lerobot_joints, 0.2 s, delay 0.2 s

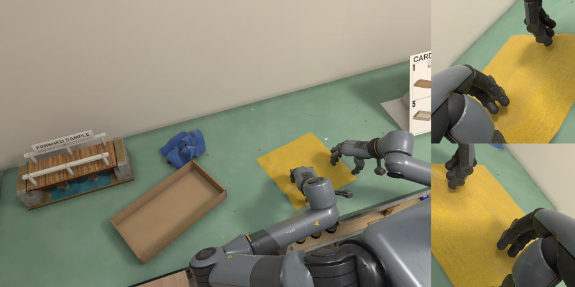R joints -2 49 -28 141 25 -68 26, 441 -147 34, 5 3 -100, 88 47 6, 53, tips 16 12 123, 27 81 125, 6 81 125, -16 81 121. L joints 37 52 -74 138 6 -78 77, 420 21 33, 9 -3 -100, -95 30 -10, 54, tips 17 -10 124, 27 -81 125, 6 -81 125, -16 -81 121. Torso joints 655. Camera -50 464 1027, 60 -19 -77, -38 -92 -7
{"right_j1.pos": -2.2, "right_j2.pos": 49.1, "right_j3.pos": -28.2, "right_j4.pos": 140.5, "right_j5.pos": 24.6, "right_j6.pos": -68.3, "right_j7.pos": 26.4, "right_grip.pos": 55, "right_thumb_x.pos": 16.3, "right_thumb_y.pos": 11.5, "right_thumb_z.pos": 123.5, "right_index_x.pos": 26.6, "right_index_y.pos": 80.6, "right_index_z.pos": 124.5, "right_middle_x.pos": 5.6, "right_middle_y.pos": 81.3, "right_middle_z.pos": 124.6, "right_ring_x.pos": -15.6, "right_ring_y.pos": 80.8, "right_ring_z.pos": 121.4, "left_j1.pos": 36.8, "left_j2.pos": 51.8, "left_j3.pos": -74.5, "left_j4.pos": 137.9, "left_j5.pos": 6.0, "left_j6.pos": -78.4, "left_j7.pos": 76.6, "left_grip.pos": 57, "left_thumb_x.pos": 17.0, "left_thumb_y.pos": -9.9, "left_thumb_z.pos": 123.9, "left_index_x.pos": 26.6, "left_index_y.pos": -80.6, "left_index_z.pos": 124.7, "left_middle_x.pos": 5.6, "left_middle_y.pos": -80.8, "left_middle_z.pos": 124.5, "left_ring_x.pos": -15.7, "left_ring_y.pos": -81.2, "left_ring_z.pos": 120.9, "t1.pos": 654.9}

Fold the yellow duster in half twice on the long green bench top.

{"right_j1.pos": 7.3, "right_j2.pos": 45.4, "right_j3.pos": -28.1, "right_j4.pos": 137.1, "right_j5.pos": 24.3, "right_j6.pos": -79.5, "right_j7.pos": 35.0, "right_grip.pos": 54, "right_thumb_x.pos": 16.4, "right_thumb_y.pos": 12.7, "right_thumb_z.pos": 123.5, "right_index_x.pos": 26.8, "right_index_y.pos": 80.6, "right_index_z.pos": 125.0, "right_middle_x.pos": 5.6, "right_middle_y.pos": 81.2, "right_middle_z.pos": 125.2, "right_ring_x.pos": -15.8, "right_ring_y.pos": 81.0, "right_ring_z.pos": 121.4, "left_j1.pos": 37.2, "left_j2.pos": 49.7, "left_j3.pos": -70.8, "left_j4.pos": 139.7, "left_j5.pos": 7.5, "left_j6.pos": -89.9, "left_j7.pos": 82.4, "left_grip.pos": 54, "left_thumb_x.pos": 17.0, "left_thumb_y.pos": -12.5, "left_thumb_z.pos": 123.9, "left_index_x.pos": 27.0, "left_index_y.pos": -81.3, "left_index_z.pos": 125.3, "left_middle_x.pos": 5.6, "left_middle_y.pos": -81.2, "left_middle_z.pos": 125.0, "left_ring_x.pos": -15.3, "left_ring_y.pos": -81.6, "left_ring_z.pos": 120.9, "t1.pos": 656.3}
